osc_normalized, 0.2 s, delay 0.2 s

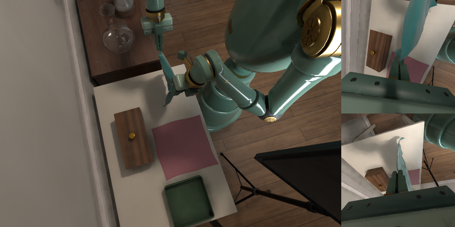R 414 33 1075, -6 35 -93, -95 -30 -5, 3. L 338 241 1085, 42 1 -91, -85 -34 -40, 2. Base. Camera 351 517 1738, 1 -28 -96, -100 -4 0

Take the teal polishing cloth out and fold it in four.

[-0.109, -0.042, -0.050, -0.023, 0.022, 0.012, 0.91, -0.112, -0.028, -0.038, 0.010, 0.046, 0.001, 0.99, 0.000, 0.000, 0.000]
